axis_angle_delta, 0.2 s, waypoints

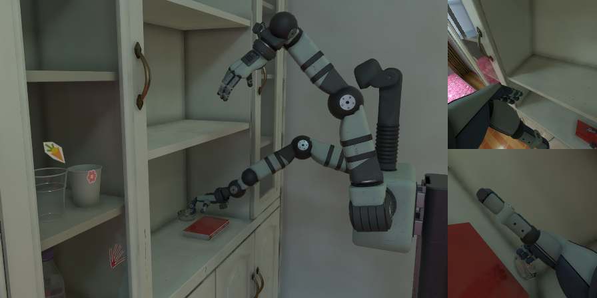R 735 -43 49, 42 3 -91, 90 6 43, 43, tips 103 4 28, 18 59 106, 3 60 105, -11 60 102. L 428 294 557, 40 -47 -79, -51 -83 23, 81, tips 13 10 103, 18 -89 104, 3 -89 105, -11 -90 102. Camera 2 1309 587, 41 -90 -18, -91 -41 0

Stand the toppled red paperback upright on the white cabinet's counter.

right position: 0.0 -0.1 -2.2; gripper: 4.3; thumb: 0.0 -0.1 0.0; index: 0.0 0.0 0.0; ring: 0.1 0.0 0.1
left position: 0.0 0.0 0.0; rotation: 0.52 -0.85 0.01 0.1
